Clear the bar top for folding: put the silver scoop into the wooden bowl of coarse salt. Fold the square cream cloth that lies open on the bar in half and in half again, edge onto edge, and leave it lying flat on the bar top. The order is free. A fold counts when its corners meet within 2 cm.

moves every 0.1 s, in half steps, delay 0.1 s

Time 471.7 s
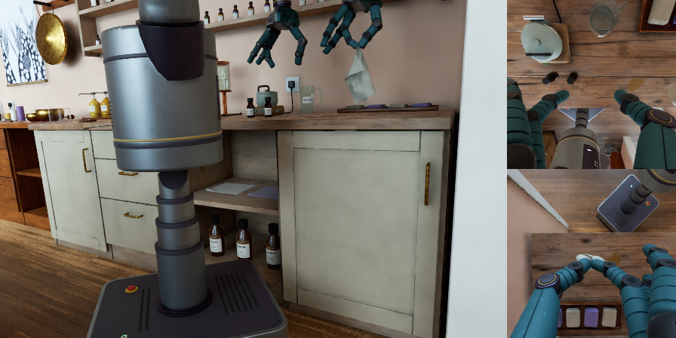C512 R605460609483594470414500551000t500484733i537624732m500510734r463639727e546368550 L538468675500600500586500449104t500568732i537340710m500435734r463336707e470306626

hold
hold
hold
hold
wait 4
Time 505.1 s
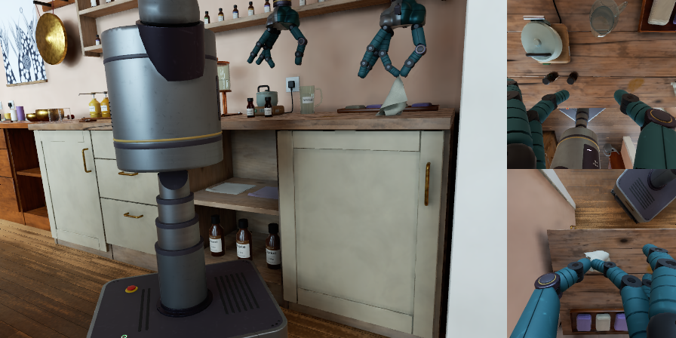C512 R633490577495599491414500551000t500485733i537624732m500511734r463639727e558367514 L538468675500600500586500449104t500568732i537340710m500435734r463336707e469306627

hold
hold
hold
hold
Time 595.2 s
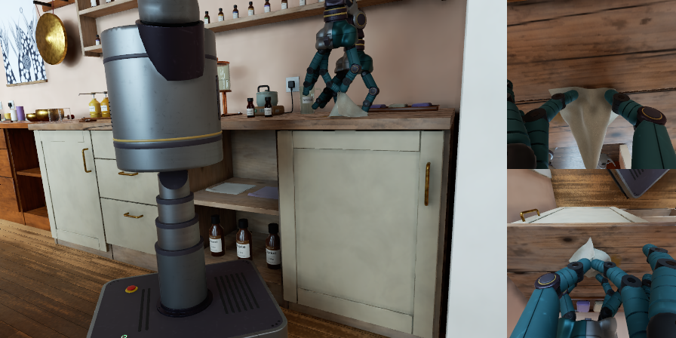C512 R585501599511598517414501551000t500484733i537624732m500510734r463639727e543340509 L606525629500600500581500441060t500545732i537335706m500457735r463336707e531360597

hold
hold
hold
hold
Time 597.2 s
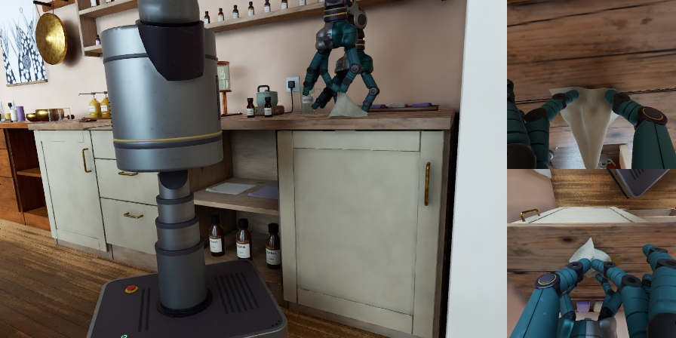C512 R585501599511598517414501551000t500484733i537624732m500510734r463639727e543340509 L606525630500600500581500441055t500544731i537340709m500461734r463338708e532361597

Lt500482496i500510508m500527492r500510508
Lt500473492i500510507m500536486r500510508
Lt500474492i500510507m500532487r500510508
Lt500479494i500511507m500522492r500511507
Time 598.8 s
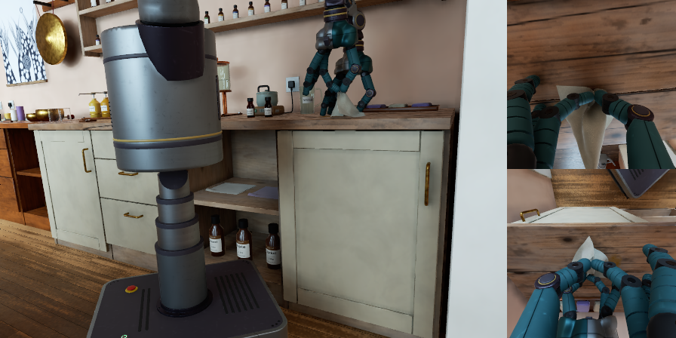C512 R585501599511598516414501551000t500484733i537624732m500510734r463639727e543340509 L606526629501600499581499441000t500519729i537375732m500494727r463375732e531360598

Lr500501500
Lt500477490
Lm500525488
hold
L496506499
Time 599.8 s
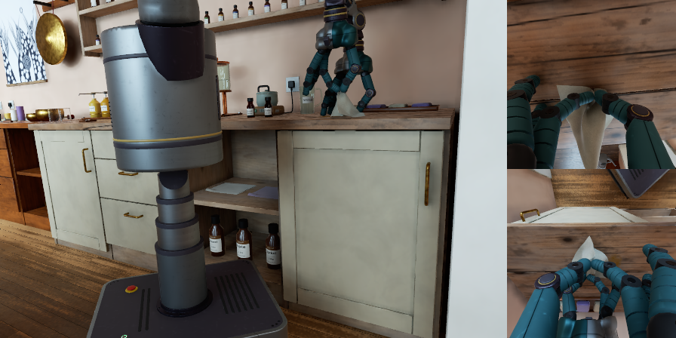C512 R585501599511598516414501551000t500484733i537624732m500510734r463639727e543340509 L606525630501600499581499441000t500520730i537375732m500494727r463376732e531360598

Lm500526487
hold
hold
hold
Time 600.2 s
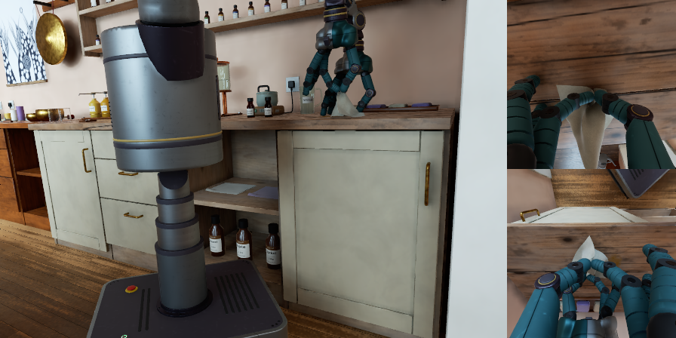C512 R585501599511598516414501551000t500484733i537624732m500510734r463639727e543340509 L606525629501600499581499441000t500520730i537375732m500494727r463376732e531360598

hold
hold
hold
hold
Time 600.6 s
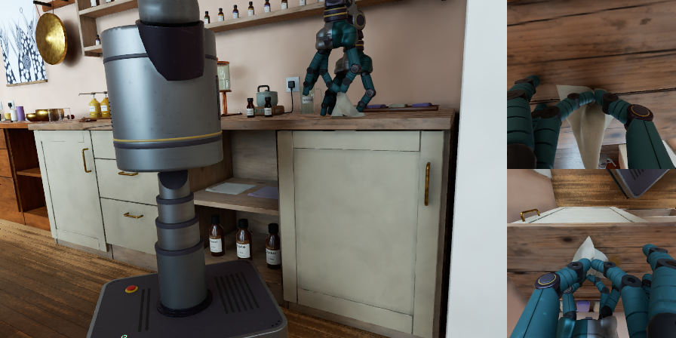C512 R585501599511598516414501551000t500484733i537624732m500510734r463639727e543340509 L606525629501600499581499441000t500520730i537375732m500494728r463376732e531360598

hold
hold
hold
hold
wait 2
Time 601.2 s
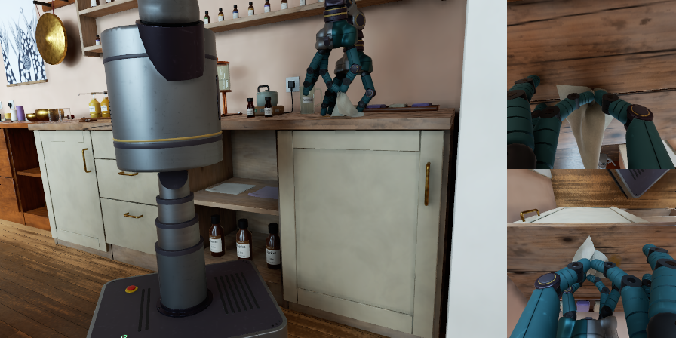C512 R585501599511598516414501551000t500484733i537624732m500510734r463639727e543340509 L606525629501600499581499441000t500520730i537375732m500494728r463376732e531360598

hold
hold
hold
hold
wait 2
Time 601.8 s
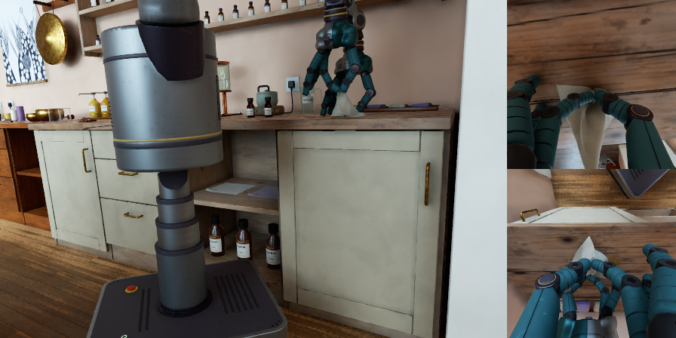C512 R585501599511598516414501551000t500484733i537624732m500510734r463639727e543340509 L606525629501600499581499441000t500520730i537375732m500494728r463376732e531360598

hold
hold
hold
hold
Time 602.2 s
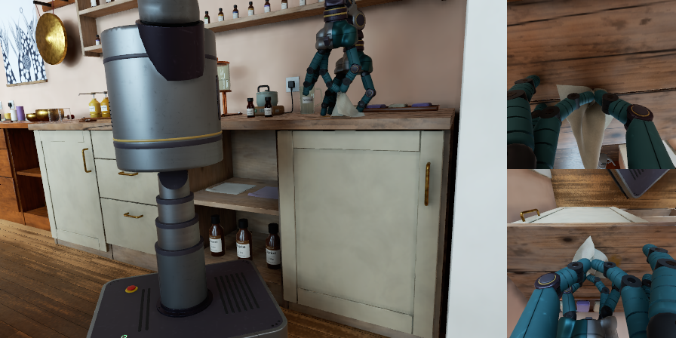C512 R585501599511598516414501551000t500484733i537624732m500510734r463639727e543340509 L606525630501600499581499441000t500520730i537375732m500494728r463376732e531360598

hold
hold
hold
hold
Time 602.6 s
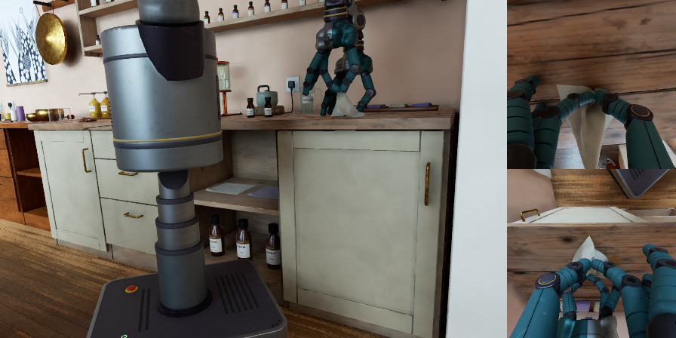C512 R585501599511598516414501551000t500484733i537624732m500510734r463639727e543340509 L606525630501600499581499441000t500520730i537375732m500494728r463376732e531360598

hold
hold
hold
hold
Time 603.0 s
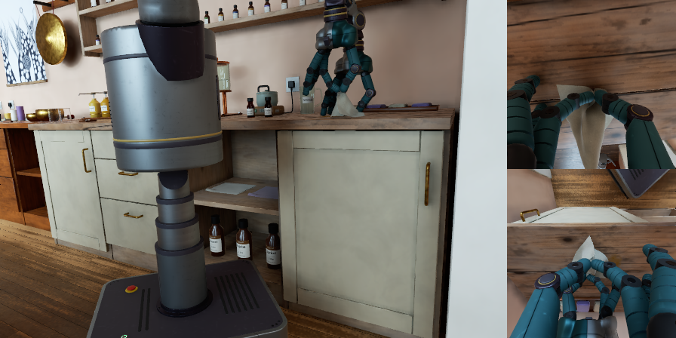C512 R585501599511598516414501551000t500484733i537624732m500510734r463639727e543340509 L606525630501600499581499441000t500520730i537375732m500494728r463376732e531360598

hold
hold
hold
hold
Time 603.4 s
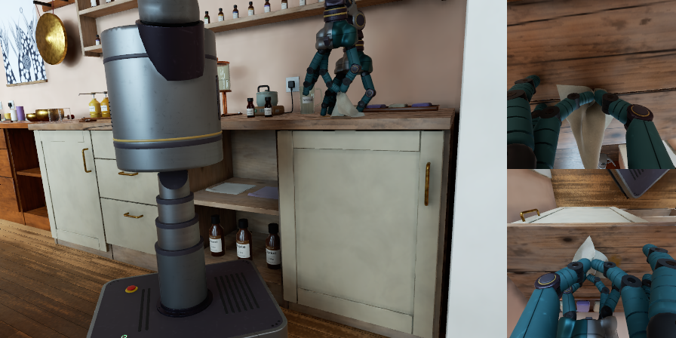C512 R585501599511598516414501551000t500484733i537624732m500510734r463639727e543340509 L606525630501600499581499441000t500520730i537375732m500494728r463376732e531360598

hold
hold
hold
hold
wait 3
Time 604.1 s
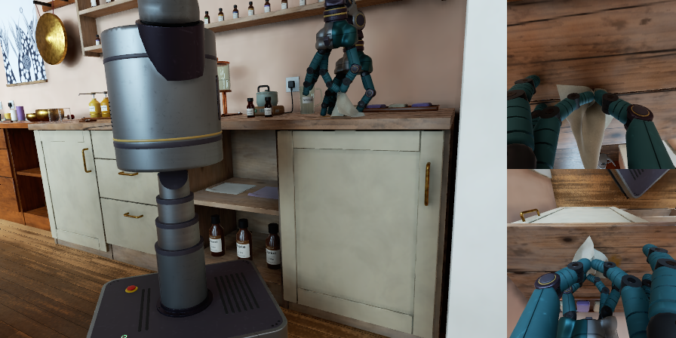C512 R585501599511598516414501551000t500484733i537624732m500510734r463639727e543340509 L606525630501600499581499441000t500520730i537375732m500494728r463376732e531360598

hold
L496500499
L496496499
L498490498
L498482498
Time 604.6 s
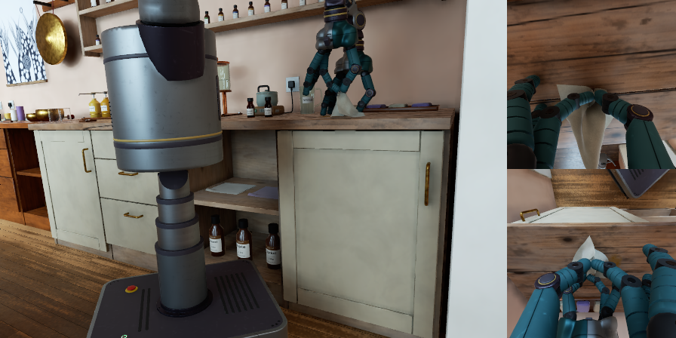C512 R585501599510598516414501551000t500484733i537624732m500510734r463639727e543340508 L606525629501600499581499441000t500520730i537375732m500494728r463376732e531360597

L498478498
L496478499
L496484501m500527487
L496488499t500475489i500501500
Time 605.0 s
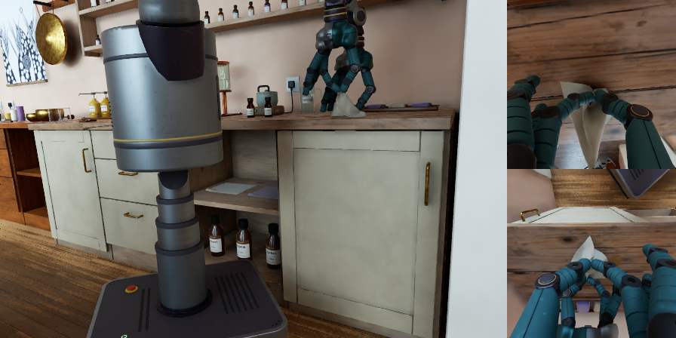C512 R585501599511598517414501551000t500484733i537624732m500510734r463639727e543340509 L606521630501600500581499441000t500519730i537375732m500494728r463376732e530357597

L500494498
L499498496m500529485
Lt500476488
Lm500531484
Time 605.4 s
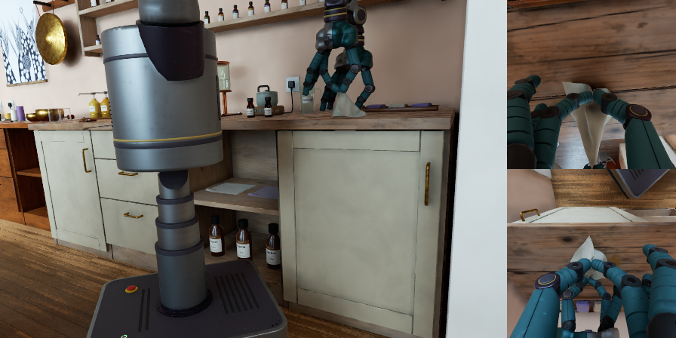C512 R585501599510598516414501551000t500484733i537624732m500510734r463639727e543340509 L606521630500600500581500441000t500517731i537376732m500492729r463376732e530357597

hold
Lt500475488
hold
hold
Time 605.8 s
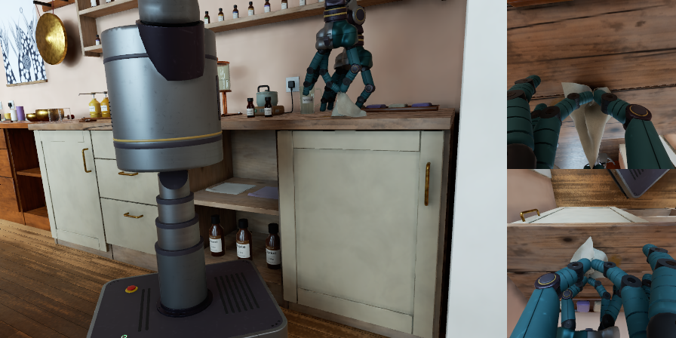C512 R585501599511598517414501551000t500484733i537624732m500510734r463639727e543339508 L606521629501600500581499441000t500518731i537376732m500493729r463376732e530357597

hold
L498496498
hold
hold
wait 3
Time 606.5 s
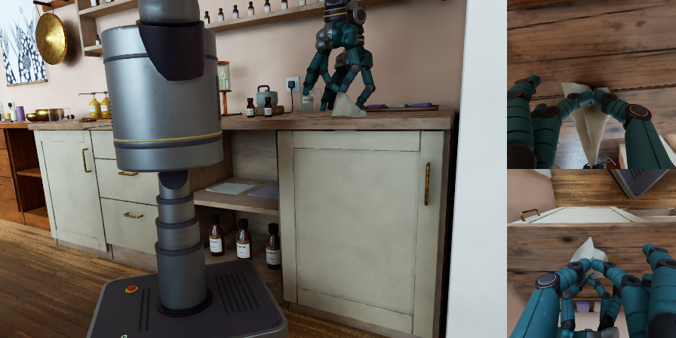C512 R585501599511598516414501551000t500484733i537624732m500510734r463639727e543340509 L606521629500600500581499441000t500518731i537376732m500493729r463376732e530357597

hold
hold
hold
hold
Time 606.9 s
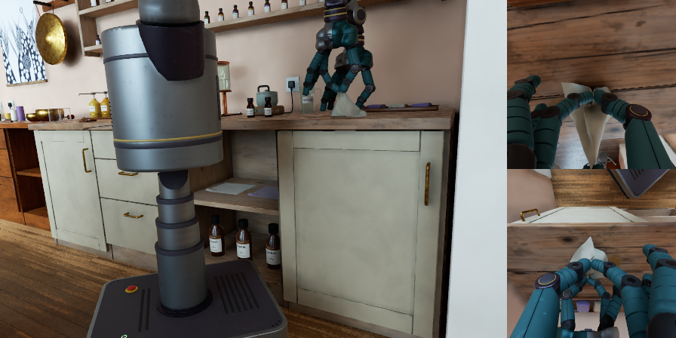C512 R585501599511598516414501551000t500484733i537624732m500510734r463639727e543340509 L606521629500600500581499441000t500518731i537376732m500493729r463376732e530357597

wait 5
R496494499498500502500 L498486502
R496492499 L497476507500498500500
R496490499497500503500 L498466509
R494488499 L496464509500498500500
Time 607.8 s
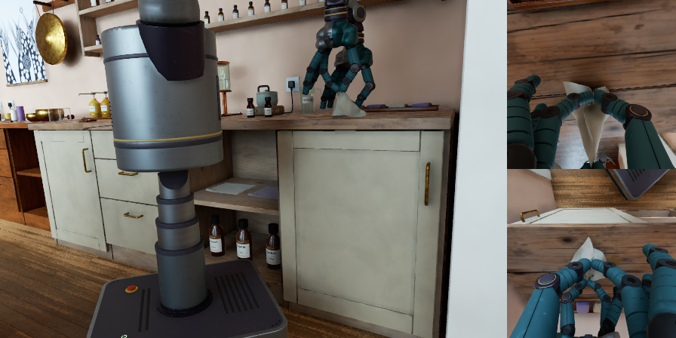C512 R584500599509598515414500551000t500484733i537624732m500510734r463639727e543340508 L606518630501600500581499442000t500518731i537376732m500493729r463376732e529356597

R492488500497500503500 L496460511500496500500
R491488498495500503500 L497456515500496502500
R492488500495500503500 L497452515500496502500
R490488502495500503500 L495454515500496502500
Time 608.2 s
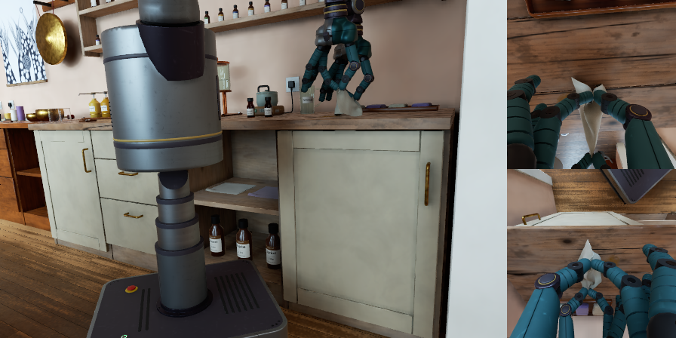C512 R583498598507599512414500551000t500484733i537624732m500510734r463639727e543340509 L606509633500600500583500444000t500518731i537376732m500493729r463376732e526351597

R486486509495500503500 L489458523500496502500
R481486516495500503500 L484462528500496500500
R480486521495500503500 L480466531500496500500
R480488521 L482466529500496502500
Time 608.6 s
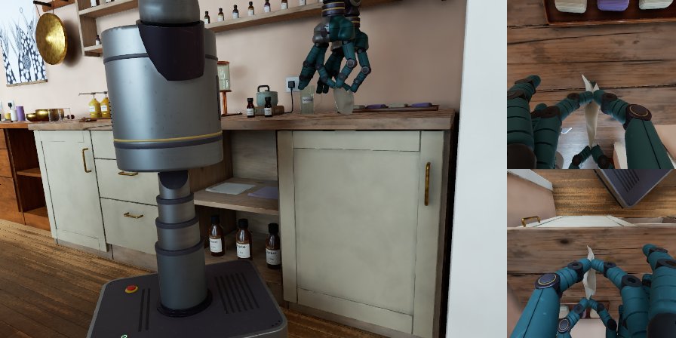C512 R580496601504600508414500551000t500484733i537624732m500510734r463639727e543340511 L603501638501600500584499446000t500518731i537376732m500493729r463376732e523346599

R482488518496500501500 L483470524
R483490514497500503500 L484472522500498502500
R484490512497500503500 L486476520500496502500
R488492509497500503500 L489480517
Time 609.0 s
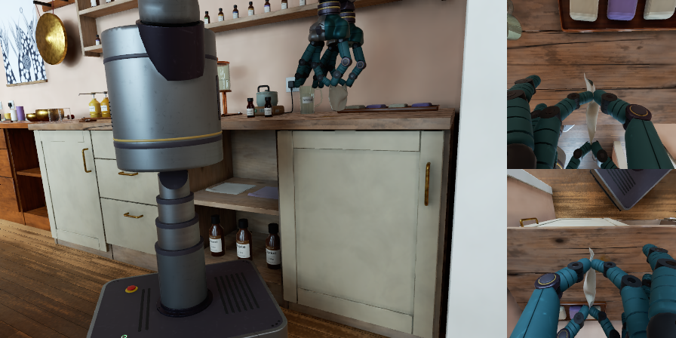C512 R576494605503600505414500551000t500484733i537624732m500510734r463639727e542340516 L600495644500600500586500449000t500518731i537376732m500493729r463376732e520341602

R493494506 L493486508
hold
hold
hold
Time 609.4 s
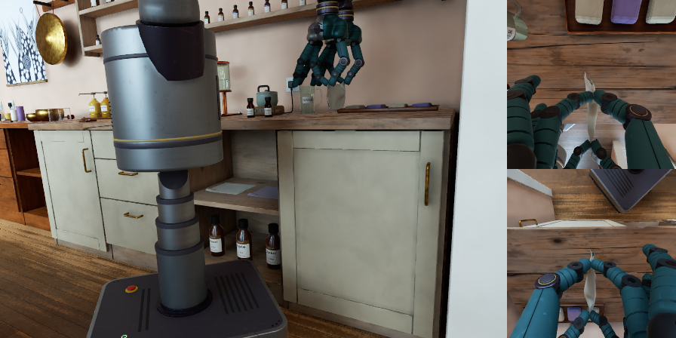C512 R575494606502600504414500551000t500484733i537624732m500510734r463639727e542340517 L599493646499600500586500449000t500518731i537376732m500493729r463376732e519340603

hold
R498496498 L498496498
hold
hold
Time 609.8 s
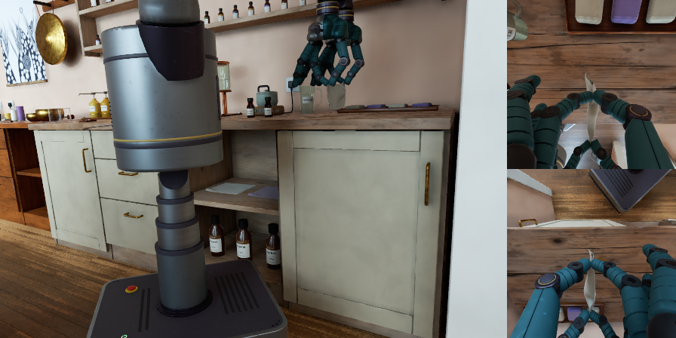C512 R575494606502600504414500551000t500484733i537624732m500510734r463639727e542340517 L599493646499600500586501449000t500518731i537376732m500493729r463376732e519341602

hold
hold
R498496498
hold
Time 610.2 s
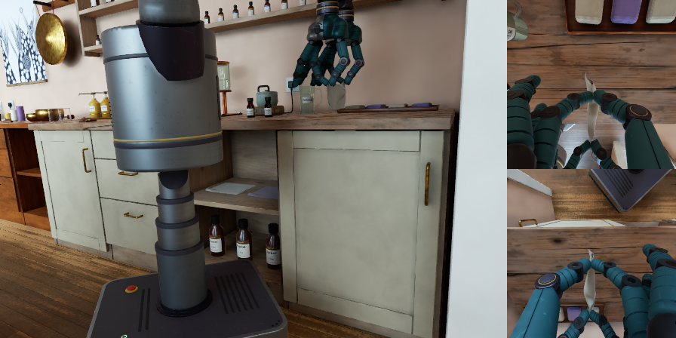C512 R575494606502600504414500551000t500484733i537624732m500510734r463639727e542340517 L599493646499600500586501449000t500518731i537376732m500493729r463376732e519341602

hold
hold
hold
hold
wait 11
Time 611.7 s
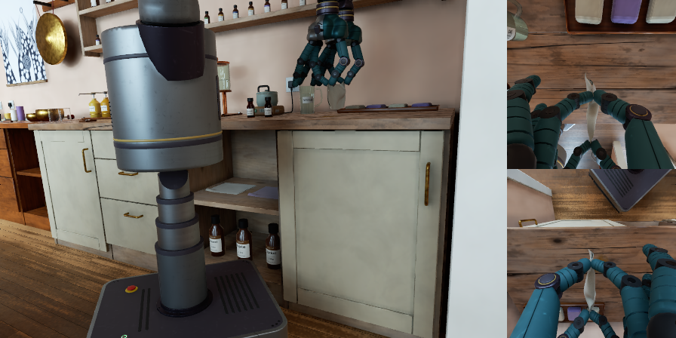C512 R575494606502600504414500551000t500484733i537624732m500510734r463639727e542340517 L599493646499600500586501449000t500518731i537376732m500493729r463376732e519341602

hold
hold
hold
hold
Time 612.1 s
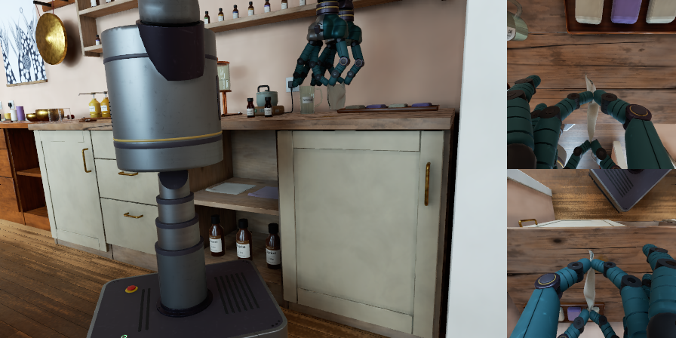C512 R575494606502600504414500551000t500484733i537624732m500510734r463639727e542340517 L599493646499600500586501449000t500518731i537376732m500492729r463376732e520341602

L500496498500500498500m500531484
L496500501
L500496502500500502500
L506496499498500502500
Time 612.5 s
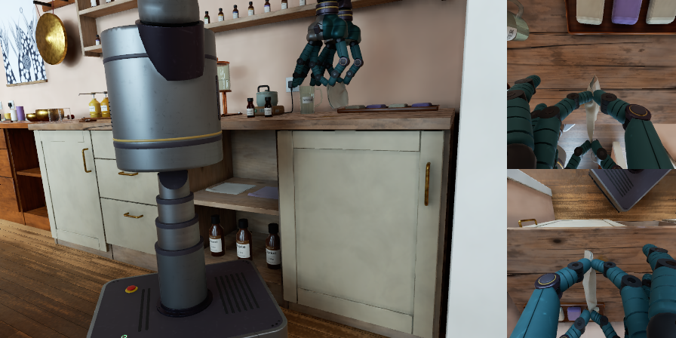C512 R575494606502600505414500551000t500485733i537624732m500510734r463639727e542340517 L599493645500600500586500449000t500517731i537376732m500492730r463376732e519340602

Lm500531484
Lt500475488
hold
hold
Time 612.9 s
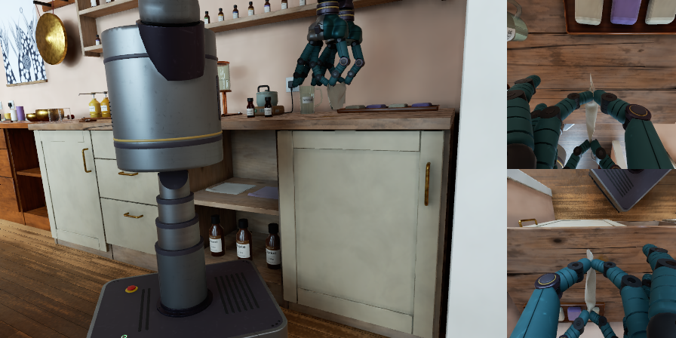C512 R576494606502600504414500551000t500485733i537624732m500510734r463639727e542340517 L600493646499600499586501449000t500517731i537376732m500493729r463376732e519341603

hold
hold
hold
hold
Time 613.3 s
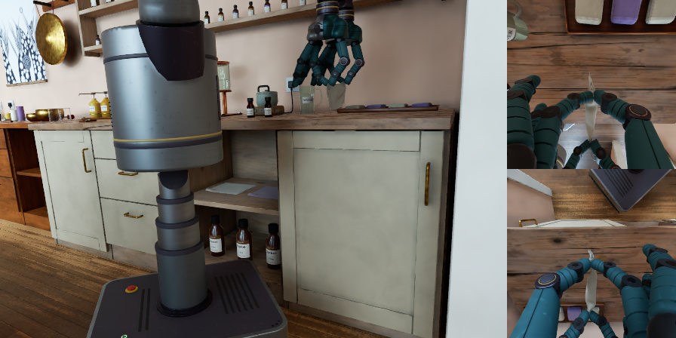C512 R575494606502600504414500551000t500485733i537624732m500510734r463639727e542340517 L600493646499600499586501449000t500518731i537376732m500493729r463376732e519341603

hold
hold
hold
hold
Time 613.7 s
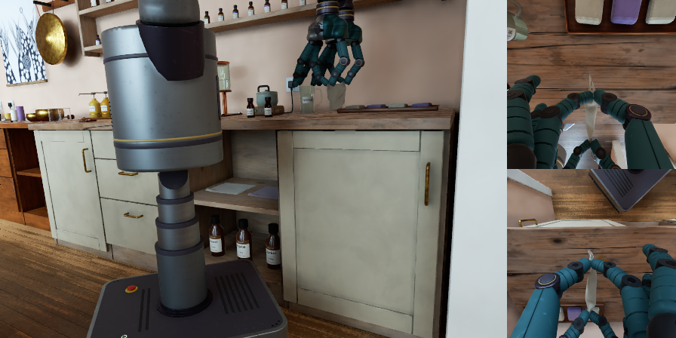C512 R575494606502600504414500551000t500485733i537624732m500510734r463639727e542340517 L599493646499600499586501449000t500518731i537376732m500493729r463376732e519341603

hold
hold
hold
hold
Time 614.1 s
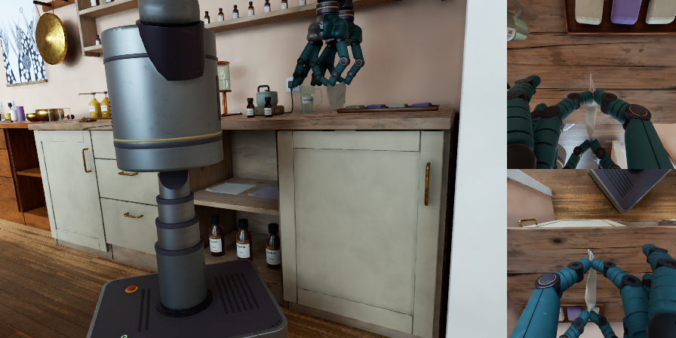C512 R575494606502600504414500551000t500485733i537624732m500510734r463639727e542340517 L599493646499600499586501449000t500518731i537376732m500493729r463376732e519341603

hold
hold
hold
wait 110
R505506495502500502500 L503506495502500502500
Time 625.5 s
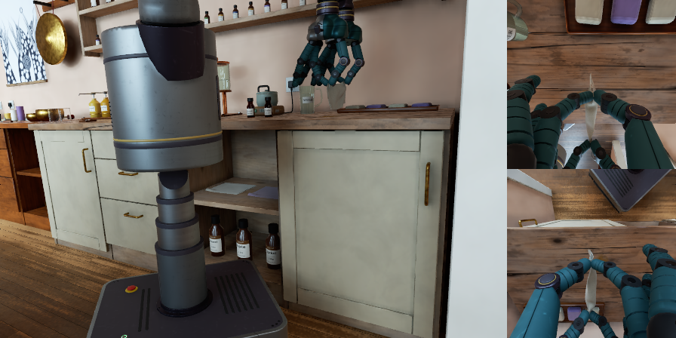C512 R575494606502600504414500551000t500485733i537624732m500510734r463639727e542340517 L599493646499600499586501449000t500518731i537376732m500493729r463376732e519341603

R510514492503500505500 L510518490503500503500
R519520485504500507500 L517526484503502505500
R523522483506500509500 L522526481506502507500
R530524477507500511500 L527524475506500507500
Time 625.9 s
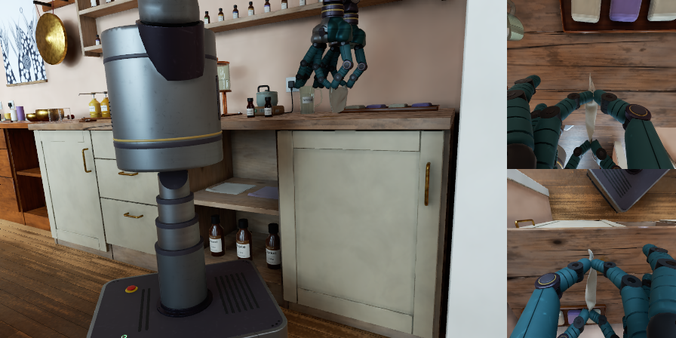C512 R579497604498600506414495551000t500485733i537624732m500510734r463639727e545344515 L602498644496600501586504449000t500518731i537376732m500493729r463376732e523345601

R533524472507502511500 L530524471506500507500
R537526471508502510500 L535526472505502505500
R539528471508500510500 L537528471506502507500
R538532469507500513500 L539530471506500507500
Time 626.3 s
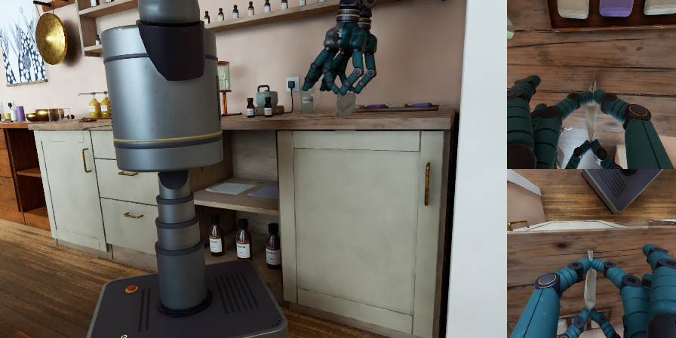C512 R586503599489599510415486550000t500485733i537624732m500510734r463639727e552353508 L610504639489599505585512449000t500518731i537376732m500493729r463376732e530357595

R539534471507502513500 L538534469506500507500
R537536471508502510500 L537536471506502507500
R535534474508502510500 L535534472505502505500
R535530474507502511500 L533530474505500505500
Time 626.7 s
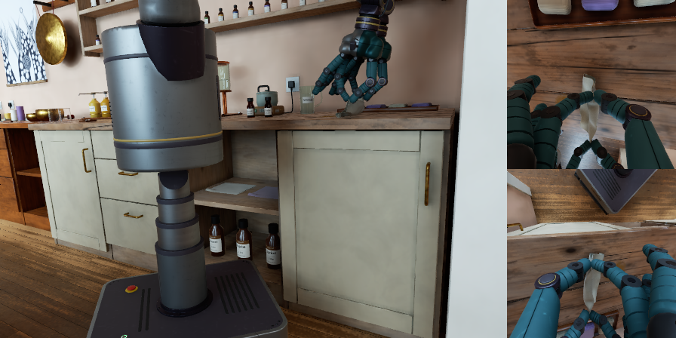C512 R595511593480597515417475549000t500485733i537624732m500511734r463639727e559366501 L618512633482598510584521449000t500518731i537376732m500493729r463376732e537374592

R533528474506502509500 L532528477505500505500
R530526477506500507500 L530526477505502503500
R526522480506500507500 L526524480503502503500
R523518483505502505500 L523518483
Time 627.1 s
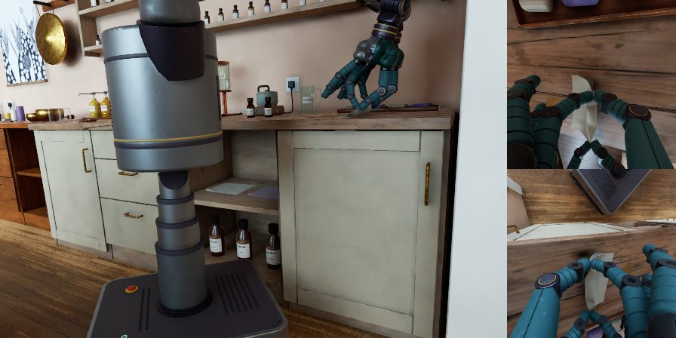C512 R602518588472594519419466548000t500485733i537624732m500511734r463639727e563379496 L625518627477596514582527450000t500518731i537376732m500493729r463376732e541394591

R519514485503502505500 L515516486500500502500
R509506494 L507508492
L498502498
hold
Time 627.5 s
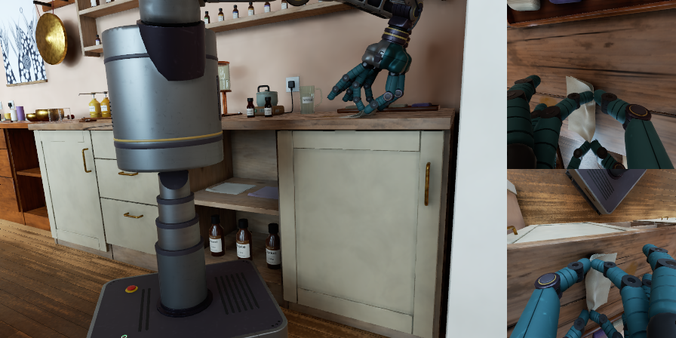C512 R606521585468592522421461548000t500485733i537624732m500511734r463639727e565387494 L629521625474595515581530450000t500518731i537376732m500493729r463376732e543411596

hold
hold
hold
R498496500
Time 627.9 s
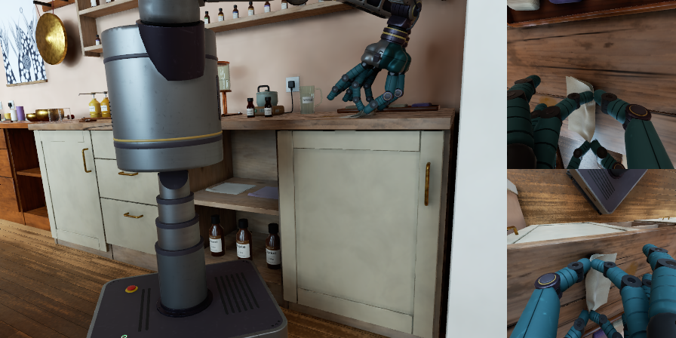C512 R605521585469593521421462548000t500485733i537624732m500511734r463639727e565386494 L629521625475596515582529450000t500518731i537376732m500493729r463376732e543410596

hold
L490494500
L488494501
hold
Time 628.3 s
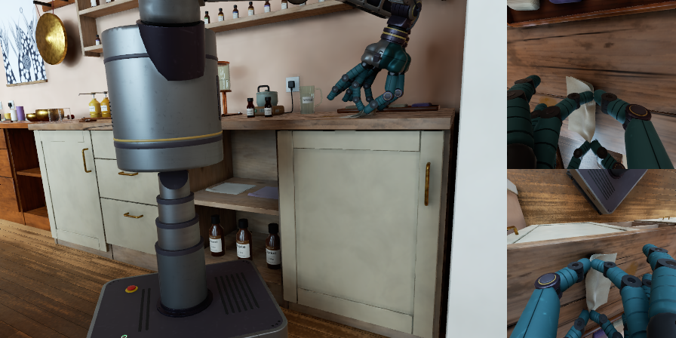C512 R605521585469593521421462548000t500485733i537624732m500511734r463639727e565386494 L629521625475596514582529450000t500518731i537376732m500493729r463376732e543409596

L490496502
L492496502
hold
Ri500501499m500458476r500505497 Li500499500m500530485r500499500
